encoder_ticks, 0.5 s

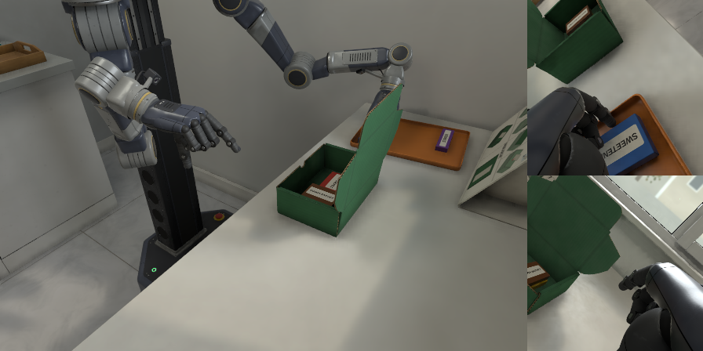R joints 37 5 3 135 50 -95 -34, 396 -246 194, 40 15 -91, 85 31 42, 72, tips 15 -12 123, 15 106 123, 6 44 74, -10 40 66, -22 39 60. L joints 34 45 -21 56 52 -103 -94, 520 291 18, 0 0 -100, -9 100 0, 42, tips 15 -8 124, 15 -86 125, 6 -44 74, -10 -40 66, -21 -39 60. Torso joints 531. Base. Camera 853 -662 565, -51 64 -57, 80 60 -4
2472,2105,2077,3588,2616,973,1664,72,15,-12,123,15,106,123,6,44,74,-10,40,66,-22,39,60,2431,2556,1815,2682,2636,871,978,42,15,-8,124,15,-86,125,6,-44,74,-10,-40,66,-21,-39,60,531,0,0,2048

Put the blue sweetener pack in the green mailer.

2472,2105,2077,3588,2616,973,1664,72,15,-12,123,15,106,123,6,44,74,-9,40,67,-21,39,60,2431,2556,1814,2682,2635,871,978,30,15,-16,124,15,-76,125,6,-44,75,-9,-40,66,-21,-39,60,531,0,0,2048
